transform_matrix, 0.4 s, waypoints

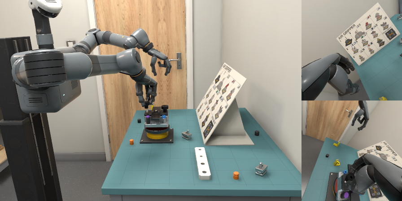R 466 -30 160, 0 -1 -100, 50 87 0, 21, tips 17 28 123, 25 66 124, 6 64 125, -14 43 57. L 514 289 225, 0 0 -100, -100 1 0, 41, tips 17 -18 124, 26 -76 125, 6 -76 125, -13 -40 66. Base. Camera 595 -1046 467, -10 95 -28, 99 9 -6
right matrix: -0.866 0.500 0.005 0.466 0.500 0.866 -0.007 -0.030 -0.008 -0.003 -1.000 0.160; gripper: 0.021; thumb: 0.017 0.028 0.123; index: 0.025 0.066 0.124; middle: 0.006 0.064 0.125; ring: -0.014 0.043 0.057
left matrix: -0.008 -1.000 0.004 0.514 -1.000 0.008 0.002 0.289 -0.002 -0.004 -1.000 0.225; gripper: 0.041; thumb: 0.017 -0.018 0.124; index: 0.026 -0.076 0.125; middle: 0.006 -0.076 0.125; ring: -0.013 -0.040 0.066
base: 0.000 0.000 0.000

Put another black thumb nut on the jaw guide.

right matrix: -0.866 0.500 0.011 0.468 0.501 0.866 0.004 -0.033 -0.007 0.009 -1.000 0.159; gripper: 0.006; thumb: 0.018 0.047 0.118; index: 0.024 0.058 0.122; middle: 0.006 0.053 0.120; ring: -0.013 0.042 0.056
left index: 0.026 -0.075 0.125
